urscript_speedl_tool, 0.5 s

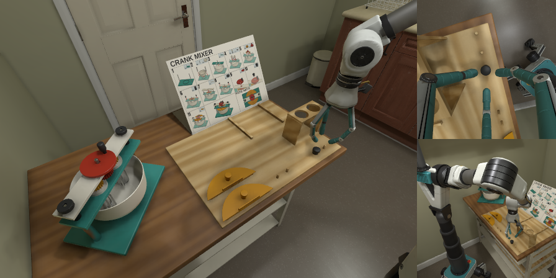R 359 526 530, -1 100 0, -22 0 -97, 37, tips 0 -25 200, 22 13 199, -22 13 199. Base. Camera 616, -3 70 72, 100 5 0

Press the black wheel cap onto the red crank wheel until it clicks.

speedl(in_tool([-0.001, 0.001, 0.038, -0.01, 0.00, 0.00]), a=5)
rq_move(200)
set_thumb([0.000, 0.000, 0.000])
set_index([0.000, 0.000, 0.000])
set_middle([0.000, 0.000, 0.000])
set_base([0.000, 0.000, 0.000])
